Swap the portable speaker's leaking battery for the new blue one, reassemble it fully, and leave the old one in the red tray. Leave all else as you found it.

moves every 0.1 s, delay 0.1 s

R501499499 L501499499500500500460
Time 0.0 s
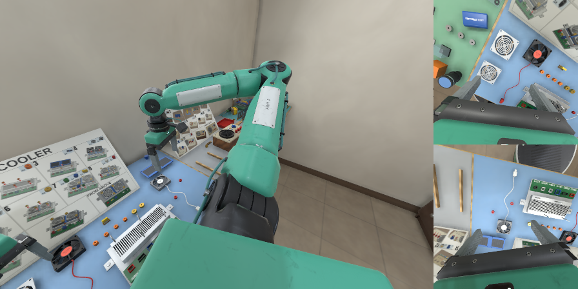C535 R454589352500600500476500403110e545523372 L397605268501600500524500597110e386588183 E424534

L498500498500503500460e498495497
L495500496500507500460e495486491
L489501492500513500468e492476483
L482502489500520500500e491470477
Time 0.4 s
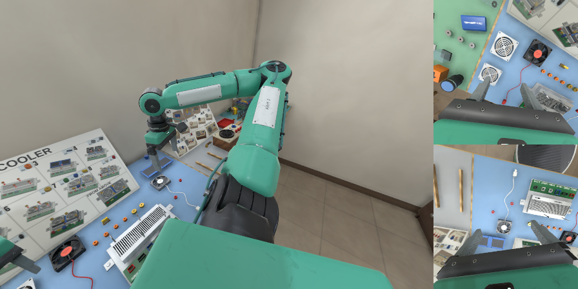C535 R454589352501600500476500403110e545523372 L394605266501600500534500594055e384583179 E424534

L477503486500526500500e492466475
L474503485500530500500e494467475
L472503484500532500500e497481480
L472504484500532500500e499494484
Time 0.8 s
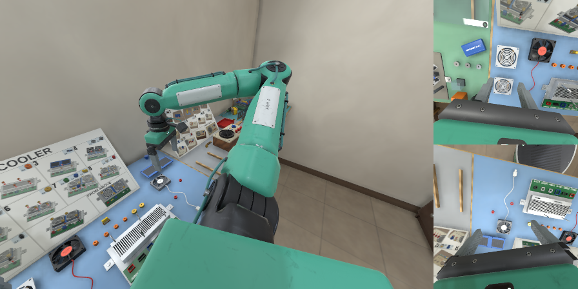C535 R454589352501600500476500403110e545523372 L384606261501600500566500575055e382571171 E424534

L472505484500532500500
L472505484500532500500
L473504485500532500500
L472504485500532500500
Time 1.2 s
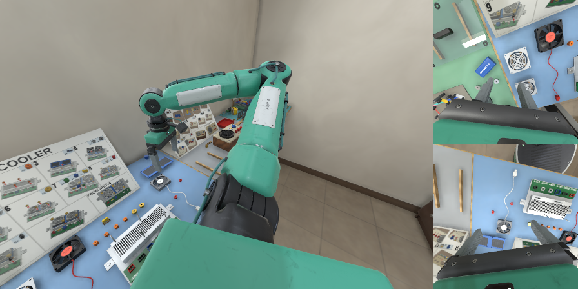C535 R454589352501600500476500403110e545523372 L372609255501600500593499537055e381570164 E424534

L473504485500531500500
L477503486500527501500
L482503489500521501500
L488503493500515500500
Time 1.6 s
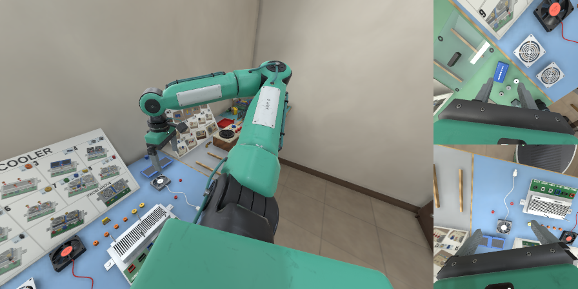C535 R454589352501600500476500403110e545523372 L361611249500600500600500494055e382570159 E424534

L494506496500508500500
L498510497
L500509498500501501500
L501504499
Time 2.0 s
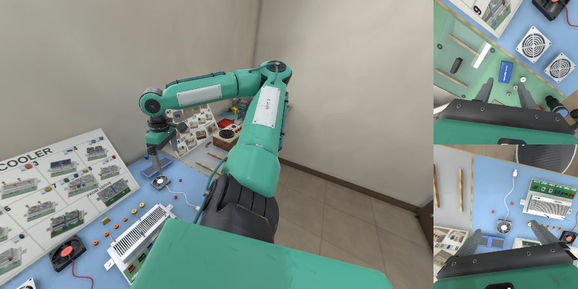C535 R454589352501600500476500403110e545523372 L358615248500600500599500484055e382572158 E424534

hold
hold
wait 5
L501498498
hold
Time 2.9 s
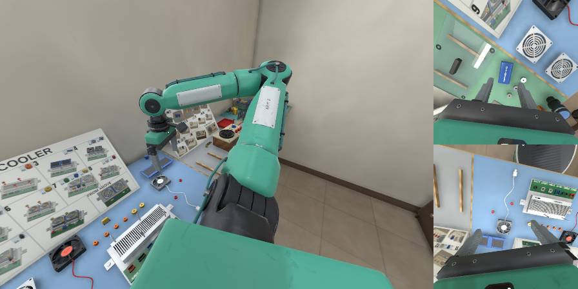C535 R454589352501600500476500403110e545523372 L358615248500600500599500483055e382572158 E424534

hold
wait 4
L501506499
L500514500501499500500e500504501
L500521500
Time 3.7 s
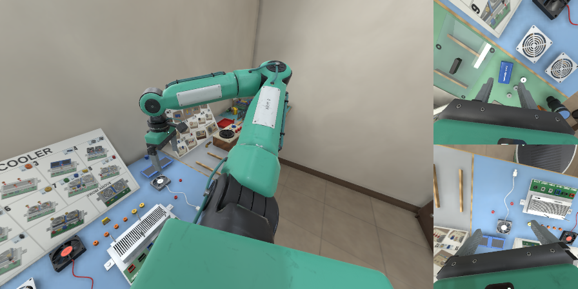C535 R454589352501600500476500403110e545523372 L358616248500600500599500483055e382573158 E424534

L500522499
L501523499
L500520499500500500500
L501518499
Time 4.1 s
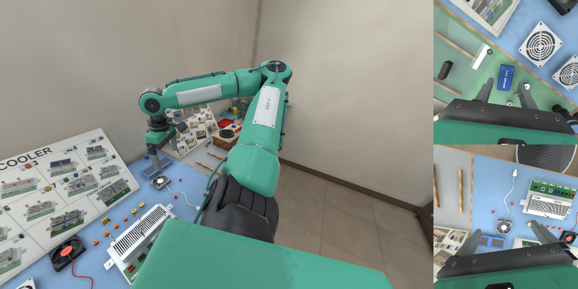C535 R454589352501600500476500403110e545523372 L358626248500600500599500484055e383578158 E424534

L501515499
L501508499
hold
hold
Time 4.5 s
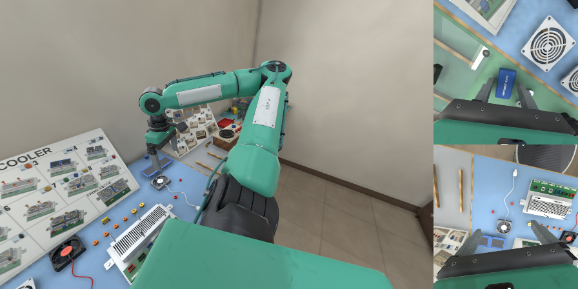C535 R454589352501600500476500403110e545523372 L358632248500600500599500484055e383580157 E424534

L501499499500500500470
hold
hold
hold
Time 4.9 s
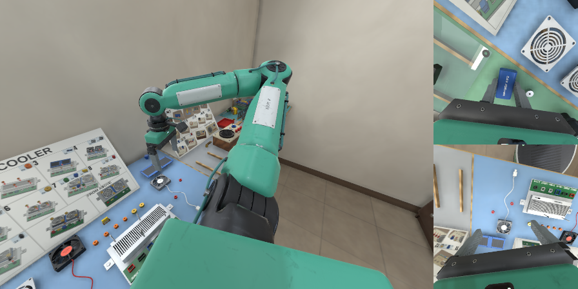C535 R454589352501600500476500403110e545523372 L358632248500600500599500484036e383580158 E424534

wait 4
L500491499
L500480499
L501468499500498500500
L501460499500496500500
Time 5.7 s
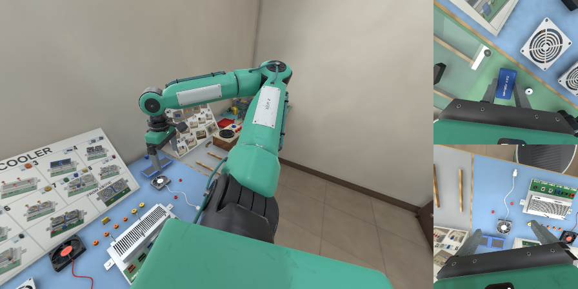C535 R454589352501600500476500403110e545523372 L358628248500600500599500484036e383578158 E424534

L501464498500489500500e498481501
L502474498500482500500
L503486497500474500500
L503494497501469500500
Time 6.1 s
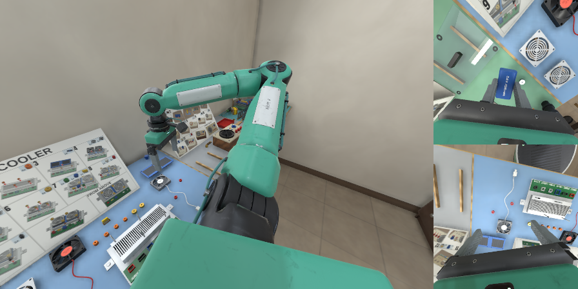C535 R454589353501600500476500403110e545523372 L358615248500600500600500500036e382572158 E424534

L503498497501465500500
L503499497500465500500
L503499497500464500500e500501500
L504499497500464500500
